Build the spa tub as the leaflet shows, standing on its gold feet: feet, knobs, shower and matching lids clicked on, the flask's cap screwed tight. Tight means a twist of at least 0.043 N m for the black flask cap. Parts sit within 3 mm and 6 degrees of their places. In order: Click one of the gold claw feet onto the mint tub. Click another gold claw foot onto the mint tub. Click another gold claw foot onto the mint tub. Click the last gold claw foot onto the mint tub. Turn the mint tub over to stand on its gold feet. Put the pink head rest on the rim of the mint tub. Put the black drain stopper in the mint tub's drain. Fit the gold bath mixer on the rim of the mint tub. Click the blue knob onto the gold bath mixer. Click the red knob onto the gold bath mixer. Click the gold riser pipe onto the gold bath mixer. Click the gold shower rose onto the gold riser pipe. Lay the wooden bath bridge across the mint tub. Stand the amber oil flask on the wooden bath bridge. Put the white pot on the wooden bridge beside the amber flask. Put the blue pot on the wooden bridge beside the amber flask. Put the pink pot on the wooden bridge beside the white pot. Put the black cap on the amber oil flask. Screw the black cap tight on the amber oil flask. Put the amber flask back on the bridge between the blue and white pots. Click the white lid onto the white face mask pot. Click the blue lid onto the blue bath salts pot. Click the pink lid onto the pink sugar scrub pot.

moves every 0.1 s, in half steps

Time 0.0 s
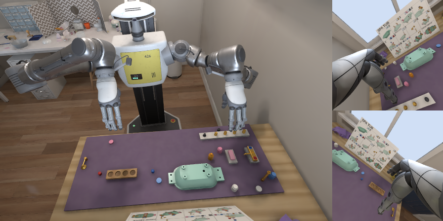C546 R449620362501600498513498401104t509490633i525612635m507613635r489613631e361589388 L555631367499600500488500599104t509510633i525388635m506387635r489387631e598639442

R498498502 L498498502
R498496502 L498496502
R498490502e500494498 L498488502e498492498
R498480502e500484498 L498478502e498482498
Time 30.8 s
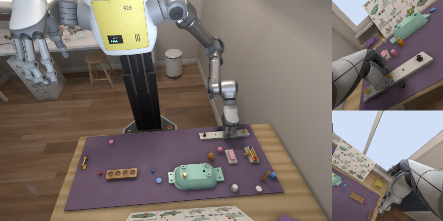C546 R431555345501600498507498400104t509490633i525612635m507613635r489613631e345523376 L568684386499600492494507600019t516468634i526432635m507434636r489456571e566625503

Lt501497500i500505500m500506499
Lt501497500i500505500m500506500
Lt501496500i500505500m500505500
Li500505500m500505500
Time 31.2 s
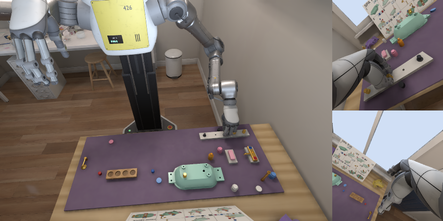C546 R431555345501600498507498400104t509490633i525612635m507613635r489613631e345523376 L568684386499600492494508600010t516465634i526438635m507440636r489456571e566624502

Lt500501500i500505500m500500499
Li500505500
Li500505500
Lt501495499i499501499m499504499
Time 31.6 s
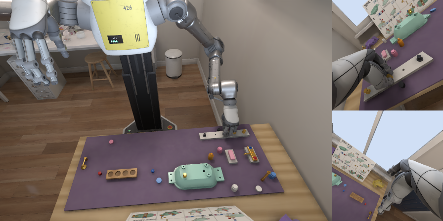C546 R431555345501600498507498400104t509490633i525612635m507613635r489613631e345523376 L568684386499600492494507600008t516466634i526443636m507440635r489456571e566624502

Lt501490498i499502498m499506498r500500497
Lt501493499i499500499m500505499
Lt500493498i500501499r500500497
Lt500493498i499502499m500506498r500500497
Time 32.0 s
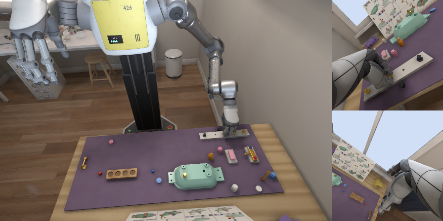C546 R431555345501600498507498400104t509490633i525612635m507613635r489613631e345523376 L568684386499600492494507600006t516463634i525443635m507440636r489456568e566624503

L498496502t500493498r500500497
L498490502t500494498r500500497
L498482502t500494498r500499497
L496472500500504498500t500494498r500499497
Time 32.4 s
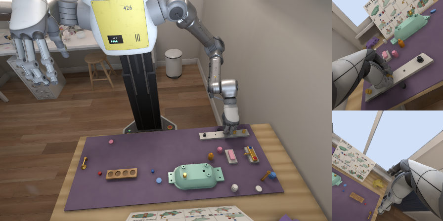C546 R431555345501600498507498400104t509490633i525612635m507613635r489613631e345523376 L568682386499600492494508600005t516464634i525443634m507441636r489456565e566624503

L490462495500510498500t500493498i500501500r500499497
L483452489500516500500t500493498r500499498
L470448476500520502500t499493498
L453448460500524500500t499493499m499506497r500499499
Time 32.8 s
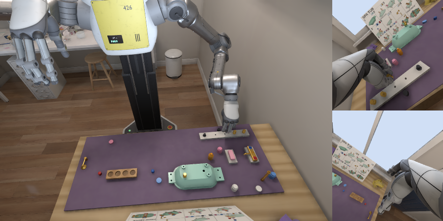C546 R431555345501600498507498400104t509490633i525612635m507613635r489613631e345523376 L563672382499600492507508599005t516464634i525443635m507441636r489455562e574618500

L438450447500526500500t499492498i500502499m499507496
L429454440500528500500t499490497
L425460436500528502500t499490497m500508496r500499499
L423468436500528502500t499490497
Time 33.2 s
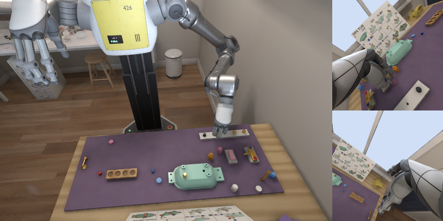C546 R431555345501600498507498400104t509490633i525612635m507613635r489613631e345523376 L548663369498600493527507596005t516463634i525443634m507441636r489453560e580616484

L421474436500528500500t499491497
L419478433500526500500t499491497
L419482431500526502500t499491497
L419486429500526502500t499491497
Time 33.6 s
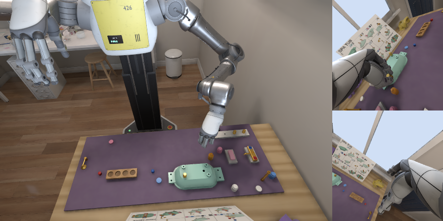C546 R431555345501600498507498400104t509490633i525612635m507613635r489613631e345523376 L531659354497600494546507589005t516463634i525443634m507441636r489453560e580617462

L419492429500528500500t499491497
L417496431498528500500t499491497
L423504438498528502500t499491498i500501500
L432512444500528502500t498491497m499509495
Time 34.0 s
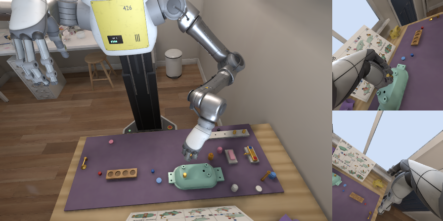C546 R431555345501600498507498400104t509490633i525612635m507613635r489613631e345523376 L514660339495600495563507577005t516463634i526443635m507441636r489453560e574617441

L451518458500524502500t498491497
L472522478498518502500t498491497
L487524493498512500500t498491497
L498520500t498491497
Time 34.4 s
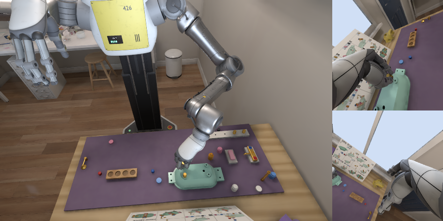C546 R431555345501600498507498400104t509490633i525612635m507613635r489613631e345523376 L509665334495600496572507569005t516463634i526443635m507441635r489453560e570617431

L500512502t498491497
L500506502t498491497
L498504502t498491497
Lt498491497
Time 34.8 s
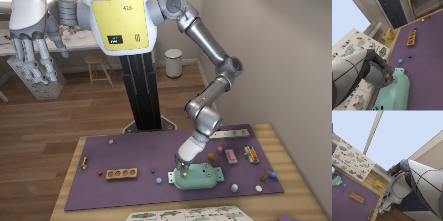C546 R431555345501600498507498400104t509490633i525612635m507613635r489613631e345523376 L509667334495600496572507569005t516463633i526443635m507441635r489453560e570618432

Lt498491497
Lt498491498m499509495
Lt498491498
Lt498491498
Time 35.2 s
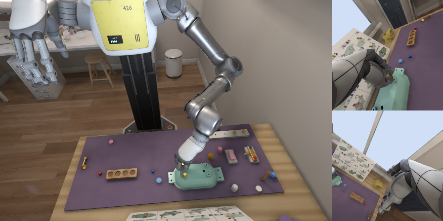C546 R431555345501600498507498400104t509490633i525612635m507613635r489613631e345523376 L509667334495600496572507569005t516463634i526443635m506441635r489453560e570618432

Lt498490497
Lt498491497
Lt497491497
L500498504t497491497
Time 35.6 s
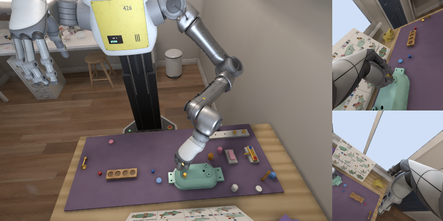C546 R431555345501600498507498400104t509490633i525612635m507613635r489613631e345523376 L509667334495600496572507569005t516463634i526443635m506441635r489453560e570618432

L501498510500500502500t497491497
L501500510t497491497
L502500506t497491497
Lt497491497
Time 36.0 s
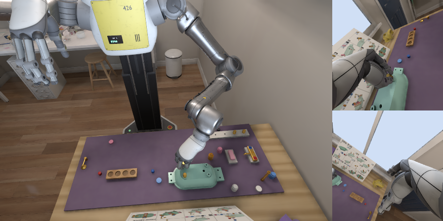C546 R431555345501600498507498400104t509490633i525612635m507613635r489613631e345523376 L509667336494600496572508569005t516463634i526443635m506441635r489453560e570618433

Lt497491497
Lt497491497
Lt497491497
Lt496491497
Lt496491497
Lt496491497
Lt496491497
Lt496491497
L498500504t496491497
L498502504t496491497
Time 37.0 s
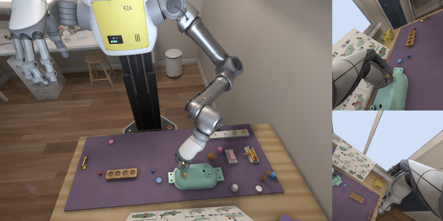C546 R431555345501600498507498400104t509490633i525612635m507613635r489613631e345523376 L509668336494600496572508569005t516463633i526443635m506441635r489453560e570618433

L498504502t496491497
L498502500t496491497
L498500500t495491497
L500500502t495491497
